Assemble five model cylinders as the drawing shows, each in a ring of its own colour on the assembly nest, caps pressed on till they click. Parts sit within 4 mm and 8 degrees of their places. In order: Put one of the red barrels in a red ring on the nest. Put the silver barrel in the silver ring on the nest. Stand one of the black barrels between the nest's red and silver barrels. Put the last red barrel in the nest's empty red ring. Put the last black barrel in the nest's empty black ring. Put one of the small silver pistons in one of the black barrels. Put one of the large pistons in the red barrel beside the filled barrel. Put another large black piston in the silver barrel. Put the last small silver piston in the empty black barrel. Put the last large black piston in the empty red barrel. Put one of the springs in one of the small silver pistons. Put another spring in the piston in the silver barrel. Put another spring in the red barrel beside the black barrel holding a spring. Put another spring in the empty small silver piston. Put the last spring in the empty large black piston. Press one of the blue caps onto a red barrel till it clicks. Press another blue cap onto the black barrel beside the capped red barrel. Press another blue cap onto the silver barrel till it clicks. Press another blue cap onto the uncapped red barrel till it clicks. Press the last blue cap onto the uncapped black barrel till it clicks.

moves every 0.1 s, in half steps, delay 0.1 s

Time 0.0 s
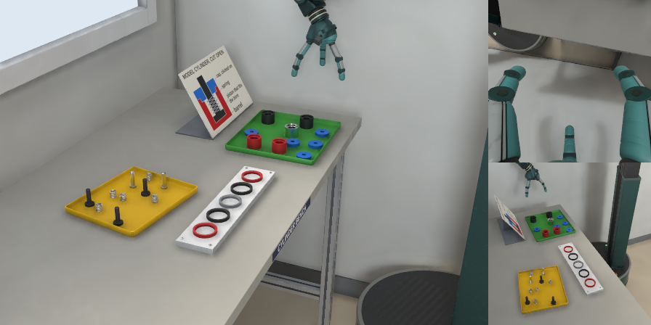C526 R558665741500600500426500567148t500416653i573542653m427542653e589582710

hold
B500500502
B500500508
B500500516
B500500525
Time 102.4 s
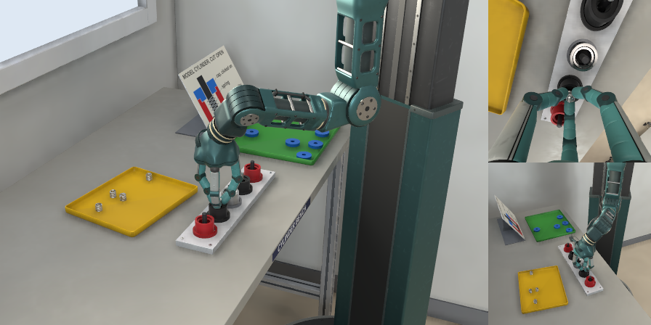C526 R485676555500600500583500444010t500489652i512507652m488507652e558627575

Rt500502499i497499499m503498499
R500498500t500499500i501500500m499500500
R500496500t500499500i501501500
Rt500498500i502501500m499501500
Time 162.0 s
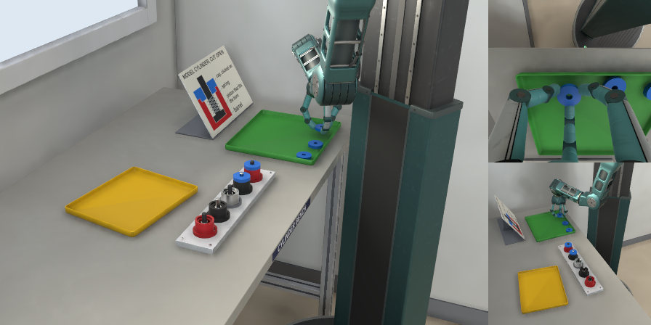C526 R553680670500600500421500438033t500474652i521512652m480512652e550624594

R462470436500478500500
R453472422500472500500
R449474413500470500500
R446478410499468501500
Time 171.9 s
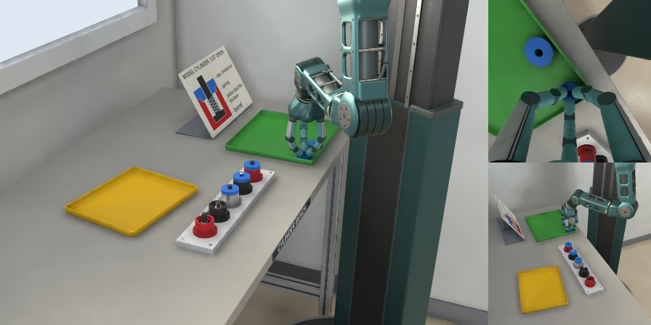C526 R538683633500600500500500400011t500486652i512507652m488507652e560625553

R487504538
R485504544m499501501
R486504540t500499501
R492504525
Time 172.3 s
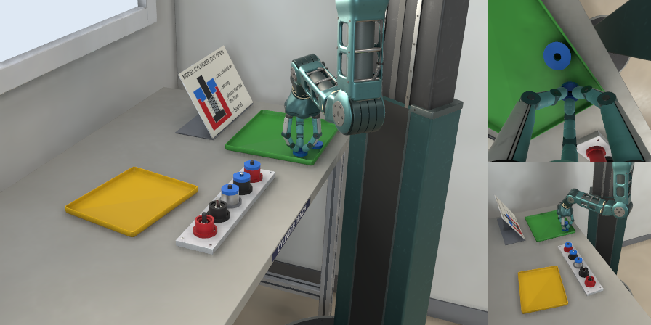C526 R536683640500600500500500400011t500486652i512507652m488507652e557626559

Rm498501501
Rt500498501i501501501
hold
Rt500495501i504502501m495503501
R500496497t500488501i510506501m489506501
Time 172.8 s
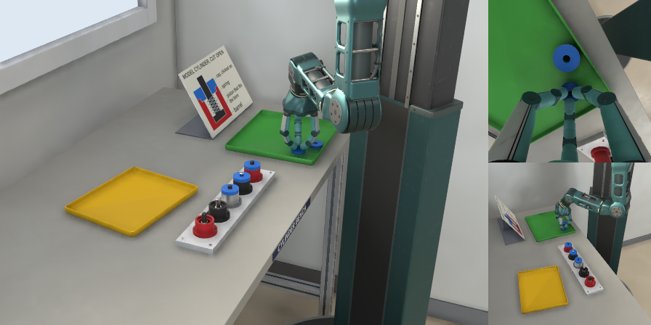C526 R535683642500600500500500400010t500487652i512507652m488507652e556626562

R500488494t500480501i517510501m483510501
R501484496t500479500i518510500m483510500
R501486499t500489499i510506499m490505499
Rt500498499i503502499m497502499
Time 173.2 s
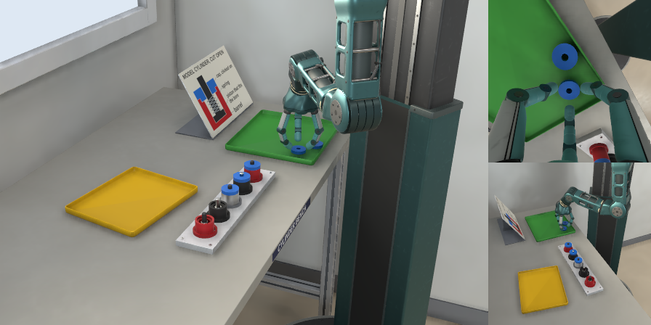C526 R536680642500600500500500400049t500466653i528516653m472516653e557626561

R500496500t500502500
hold
R500500500
hold
hold
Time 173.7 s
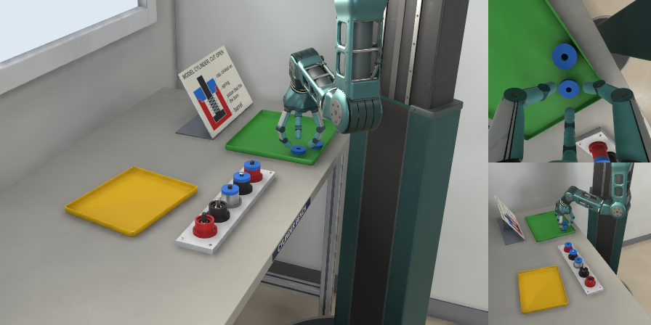C526 R536680641500600500500500400050t500467653i529517652m471517652e557626561

hold
R499514501
R499526501
R499528501
R500522500
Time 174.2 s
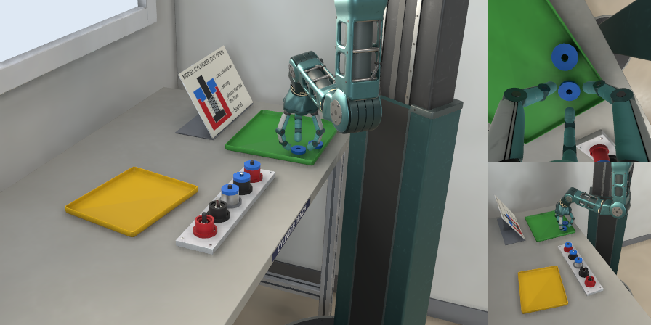C526 R536682642500600500500500400050t500467653i529517652m471517652e557626562

R500512500
hold
hold
R500500500t500503500i498499501m502499501
R500502500t500505500i496498501m503498501
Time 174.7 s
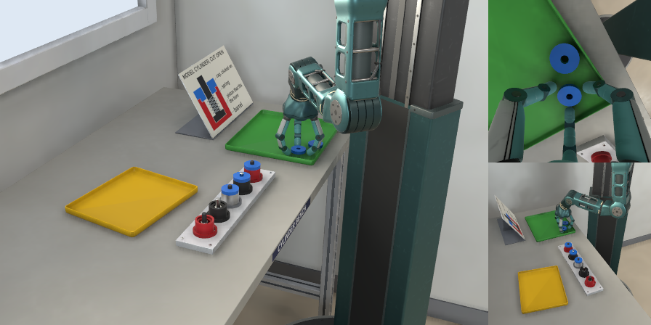C526 R535685642500600500500500400050t500467653i529517652m471517652e557626562

Rt500505500i496498500m504498500
Rt500505500i495497500m505497500
Rt500505500i495497500m505497500
Rt500505500i495497500m504497500
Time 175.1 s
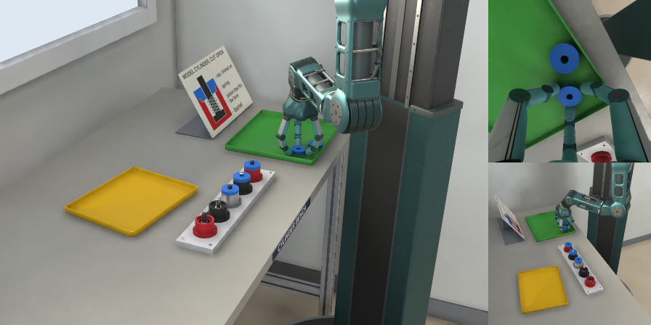C526 R536685642500600500500500400040t500473653i525514653m475514653e557626562

Rt500505500i495497500m505497500
Rt500505498i494496497m506496497
Rt500513494i484491492m516491492
Rt500520490i475485485m525485485
R500498500t500522489i473485484m527485484
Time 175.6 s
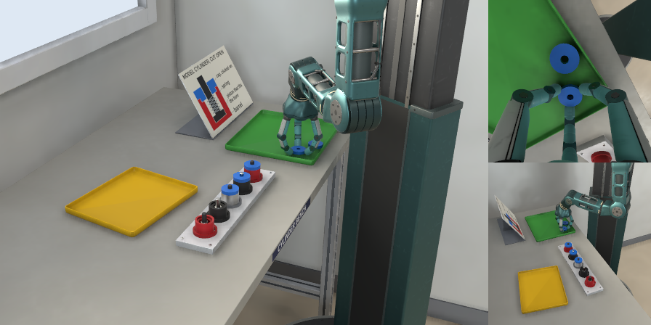C526 R536685642500600500500500400034t500476653i523513652m478513652e557626562

R500480500t500521490m526485485
R499462496i474485485
R490456482500498500500
R480462460500494500500
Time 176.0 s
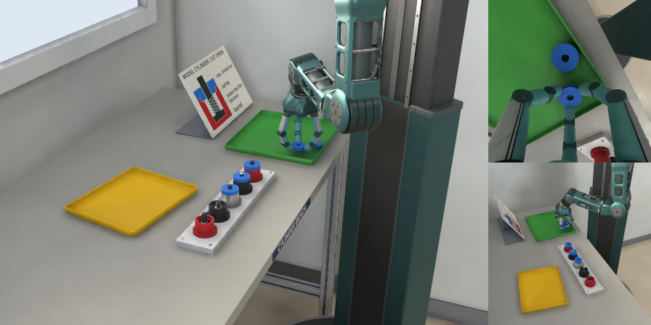C526 R535682642500600500500500400033t500477652i522513652m478513652e557626561

R466466438500488500500
R457466421500486500500
R453466414500484500500
R452468410499484501500
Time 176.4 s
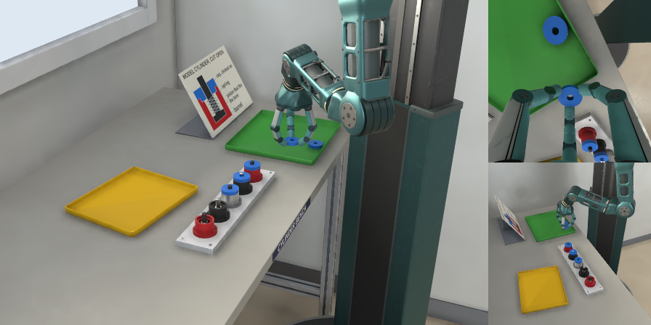C526 R529674630500600501507501400033t500477652i522513652m478513652e563625555

R450472408497484500500
R450472408497486500500
R449474407499486501500
R449476407499486501500
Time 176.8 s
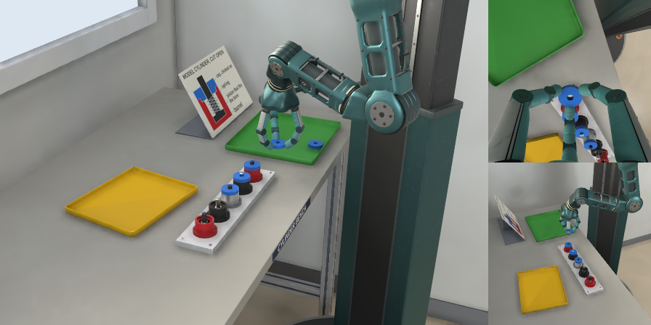C526 R519667611501600501518501402033t500477652i522513652m478513652e575623557

R447484405497486500500
R446492404497486500500
R444498403497484500500
R444500403497480500500
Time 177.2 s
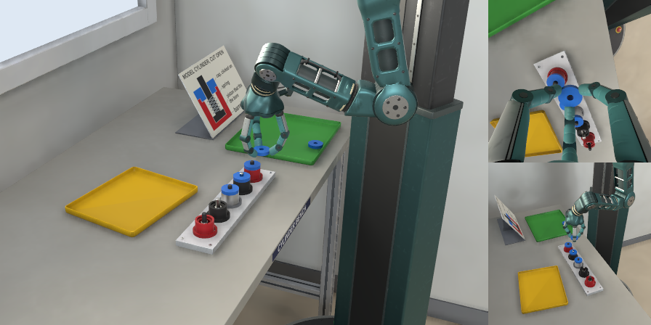C526 R508664592500600501528501404033t500477652i522513652m478513652e576624571

R446502401497480500500
R447502403497480500500
R447504403497482500500
R446506404499482499500
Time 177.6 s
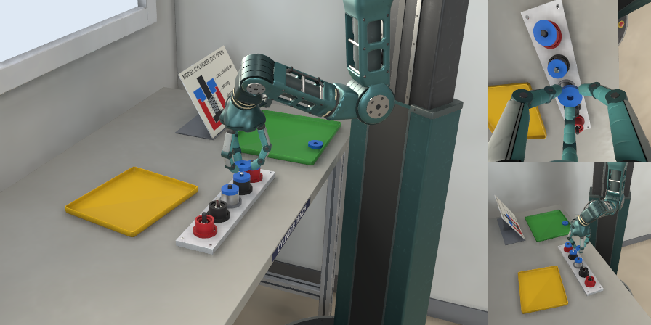C526 R497664572500600501541501409033t500477652i522513652m478513652e564626576

R446506404499482499500
R447508405497484500500
R453510414497486500500
R460512427497488500500
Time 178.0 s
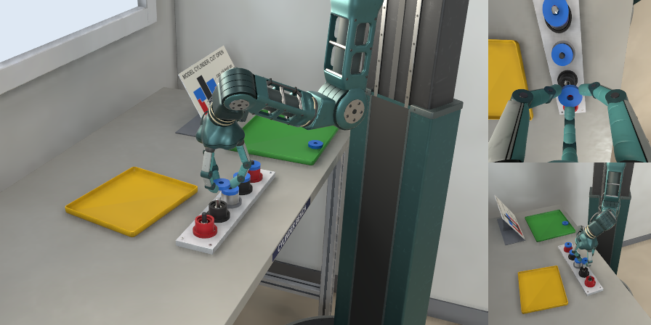C526 R486665552500600501552501414033t500477652i522513652m478513652e549627570

R472514446499490501500
R481514465499492501500
R491508483
R497502494
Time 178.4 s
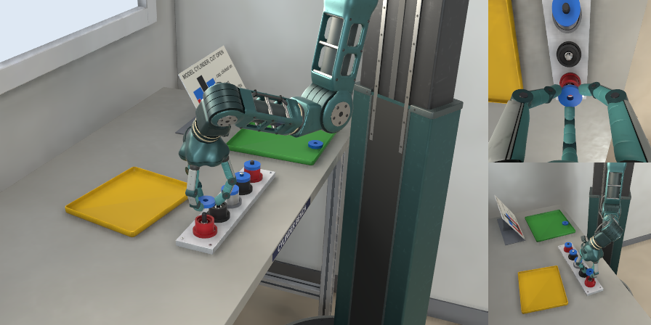C526 R479668540500600501558500419033t500477652i522513652m478513652e541626564

hold
hold
R500510500
R500520500
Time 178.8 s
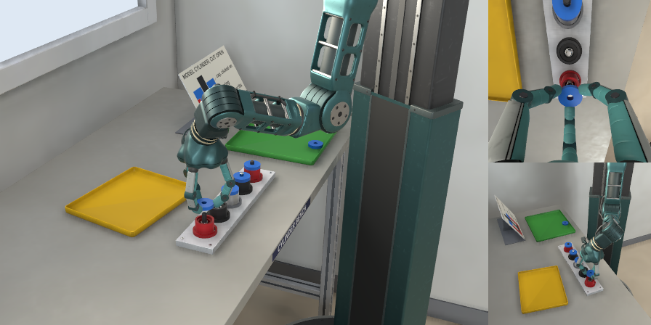C526 R479668539500600500558500419033t500477652i522513652m478513652e541626563

R500526500
R500528500
R500526500
R501522501
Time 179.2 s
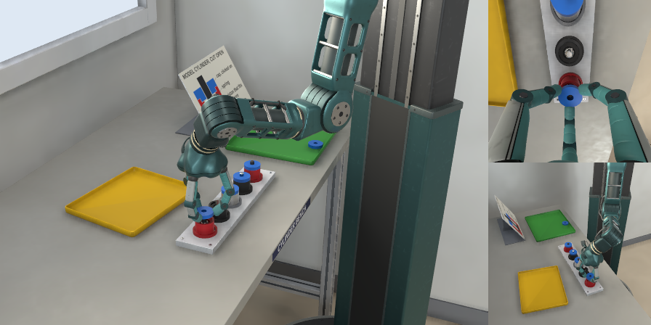C526 R479674539500600500558500419033t500477652i522513652m478513652e542626564

R500512500
hold
hold
hold
R500510500
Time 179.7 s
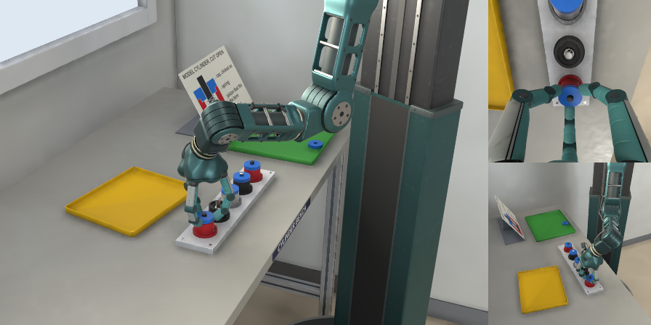C526 R479676539500600500558500419033t500477652i522513652m478513652e542626564

R500520500
R500522500
R500524500
hold
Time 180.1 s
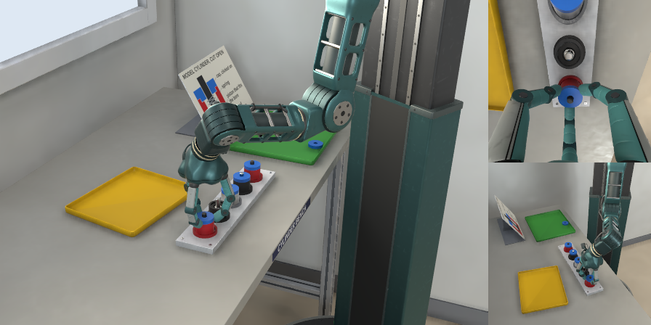C526 R479677539499600500558500419032t500477652i522513651m478512651e542626564

hold
R500510500
R500502500
R500496500
